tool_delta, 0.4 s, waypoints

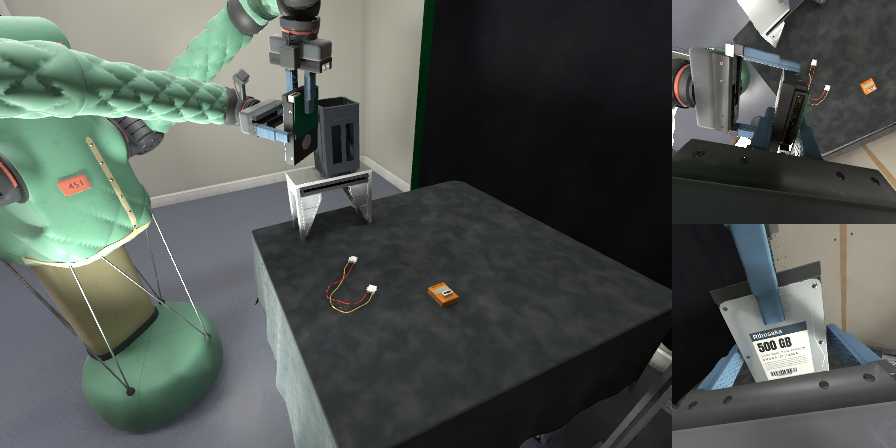R -86 182 694, 88 15 -45, -47 8 -88, 110. L -78 135 686, -9 99 14, 88 15 -45, 26. Camera 1325, -2 53 85, 100 5 0

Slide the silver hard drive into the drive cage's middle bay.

R500500458 L501499497500500500474
